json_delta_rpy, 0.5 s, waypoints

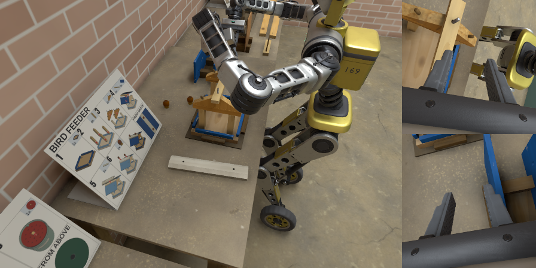R 445 -158 179, -6 64 -77, 100 9 0, 40. L 362 158 304, -25 -56 -79, -90 -17 40, 44. Base. Camera 135 1004 794, 26 -64 -72, -93 -37 0

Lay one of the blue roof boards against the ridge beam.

{"right": {"position": {"x": 49.7, "y": -48.4, "z": -6.8}, "rotation": {"roll": -18.6, "pitch": -1.6, "yaw": 0.2}}, "left": {"position": {"x": -0.9, "y": -15.7, "z": 27.5}, "rotation": {"roll": -16.8, "pitch": 10.2, "yaw": 3.9}}, "base": {"forward": -0.2, "left": 0.0, "turn_left": 0.0}}
